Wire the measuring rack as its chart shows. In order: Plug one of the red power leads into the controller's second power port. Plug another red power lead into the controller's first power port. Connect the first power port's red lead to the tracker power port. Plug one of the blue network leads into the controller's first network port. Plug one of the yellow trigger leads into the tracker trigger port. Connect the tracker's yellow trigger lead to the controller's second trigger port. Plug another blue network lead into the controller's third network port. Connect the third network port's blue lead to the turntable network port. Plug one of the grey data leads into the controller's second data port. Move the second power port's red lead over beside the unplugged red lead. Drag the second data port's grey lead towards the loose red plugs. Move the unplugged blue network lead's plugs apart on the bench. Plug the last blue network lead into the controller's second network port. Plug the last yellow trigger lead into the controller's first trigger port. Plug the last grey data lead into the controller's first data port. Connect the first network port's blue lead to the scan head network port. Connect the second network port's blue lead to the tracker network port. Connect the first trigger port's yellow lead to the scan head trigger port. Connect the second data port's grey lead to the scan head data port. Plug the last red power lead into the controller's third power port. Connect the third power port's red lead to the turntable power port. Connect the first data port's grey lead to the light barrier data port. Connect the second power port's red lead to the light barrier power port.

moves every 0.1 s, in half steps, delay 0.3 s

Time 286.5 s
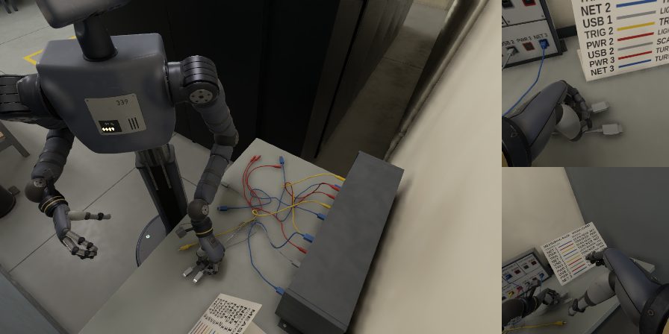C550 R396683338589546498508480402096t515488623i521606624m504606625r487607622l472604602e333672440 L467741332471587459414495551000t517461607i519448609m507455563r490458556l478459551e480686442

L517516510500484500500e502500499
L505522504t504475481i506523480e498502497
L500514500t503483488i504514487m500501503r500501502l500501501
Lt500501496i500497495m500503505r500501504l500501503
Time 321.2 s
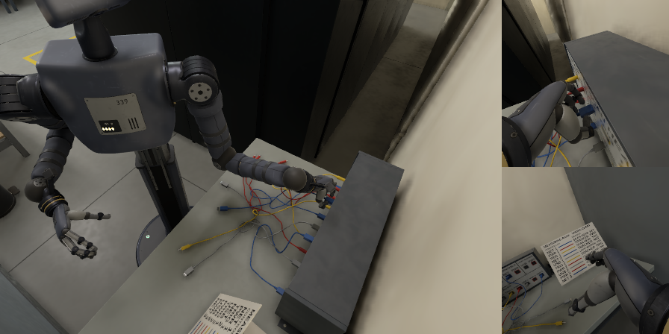C550 R396683338589546498508480402096t515488623i521606624m504606625r487607622l472604602e333672440 L574701380540588475441504419015t516474607i517431608m507456565r490459558l478459552e480690418

L430488497500520500500m500500503r500500504l501501502
L404524485498530501500l500500501
L393544477497536500500l500500501e419494585
L392546476497538500500e455478621
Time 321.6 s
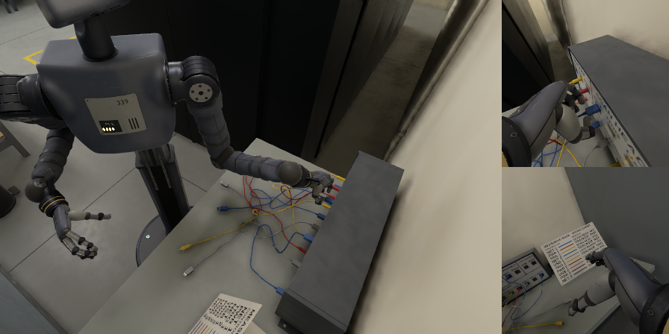C550 R396683338589546498508480402096t515488623i521606624m504606625r487607622l472604602e333672440 L568696381539588474438504422015t517474606i517432608m507457573r490460565l479461558e478690419

L394548475498538501500e497462637
L394550475497538502500e530450630
L394550475497540502500e553444615
R500500500 L392550479498542504500e553448591
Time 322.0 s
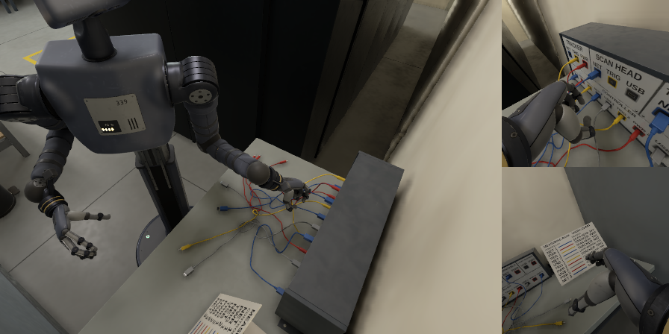C550 R396683338589546498508480402096t515488623i521606624m504606625r487607622l472604602e333672440 L547703376532588465421503438015t517474606i517432608m507457574r490460566l478461559e464689438

L391550484498546504500e527452570
L390546490498550501500
L398540501498554501500
L411534511500556503500
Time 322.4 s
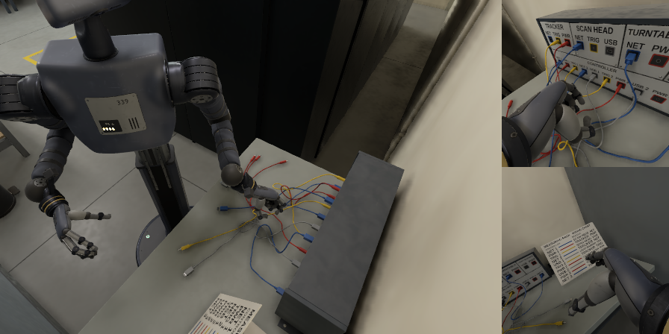C550 R396683338589546498508480402096t515488623i521606624m504606625r487607622l472604602e333672440 L521715370517588455405502467015t517474606i517432608m507457574r490460566l478461559e472678461

L428526524500558503500
L440520533498558501500
L447514539498558501500
L451512541500556500500
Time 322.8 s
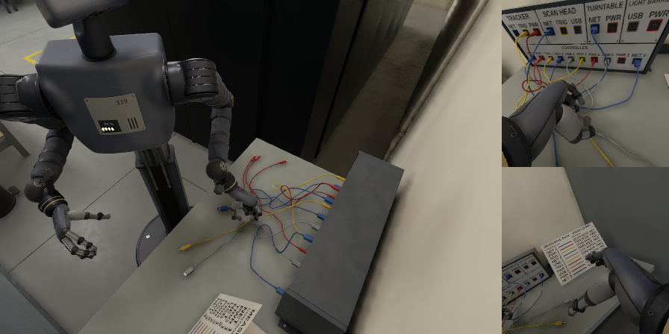C550 R396683338589546498508480402096t515488623i521606624m504606625r487607622l472604602e333672440 L499723371497588452400501507015t517474606i517432608m507457574r490460566l478461559e475668474

L451512541500556500500e557436523
L453512540498556501500e554444515
L460510540498556501500e558448504
L470510537501556502500e564454495
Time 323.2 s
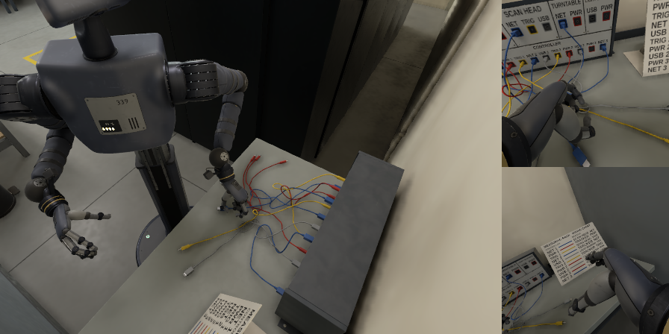C550 R396683338589546498508480402096t515488623i521606624m504606625r487607622l472604602e333672440 L486727380478588457412501547015t517474606i517432608m507457574r490460566l478461559e488652483

L488510534501554502500e570458483
L504510529498550501500e596456461
L518510521498544501500e615456437
L526510515501538502500e607460425
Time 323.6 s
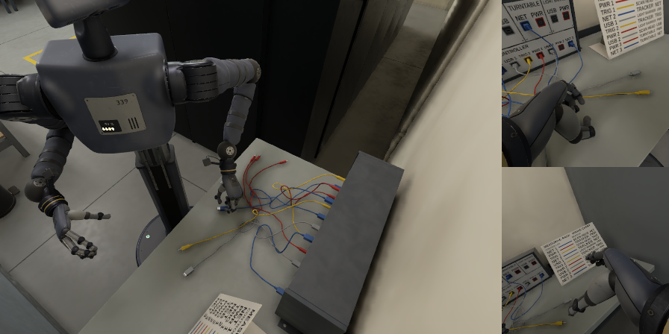C550 R396683338589546498508480402096t515488623i521606624m504606625r487607622l472604602e333672440 L478729389461587470439500579015t517474606i517432608m507457574r490460566l478461559e500641484

L531508512501536502500e591460425
L530506513498532501500e582462416
L528506511500528503500
L522502506500520503500
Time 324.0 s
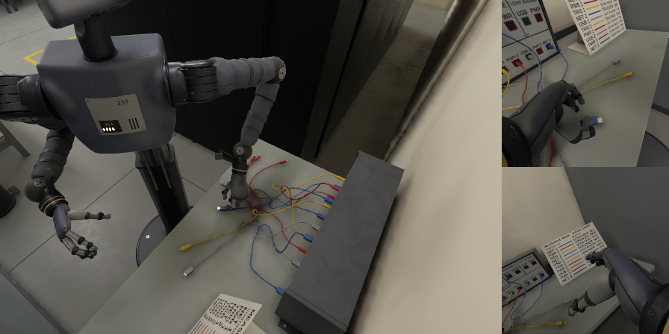C550 R396683338589546498508480402096t515488623i521606624m504606625r487607622l472604602e333672440 L482731394453587484467500595015t517474606i517432608m507457574r490460566l478461559e522632473

L514500502500510500500
L505500504500504500500e513492478
hold
hold
